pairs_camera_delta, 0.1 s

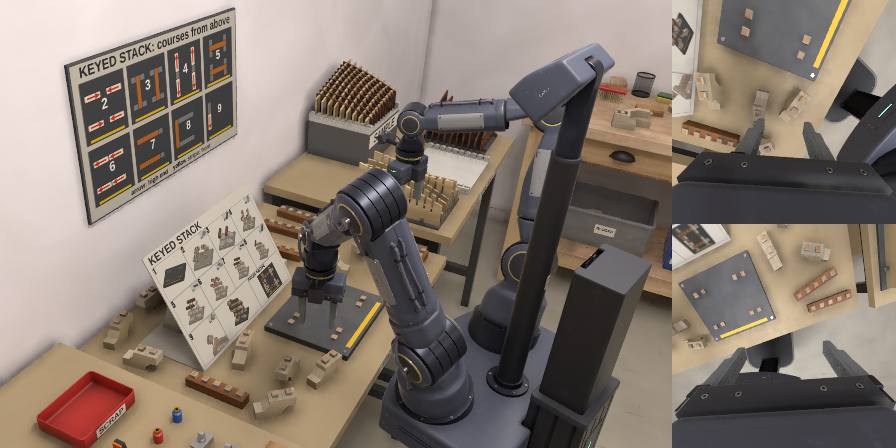R 168 -54 1678, -6 86 51, 66 -35 66, 110. L -42 212 1480, -6 86 51, 98 14 -12, 55. Base. Camera 1105, 6 -85 -52

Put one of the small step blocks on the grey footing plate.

L: position x=+4 y=+18 z=+3 rotation rx=-0.3 ry=+7.0 rz=+4.9
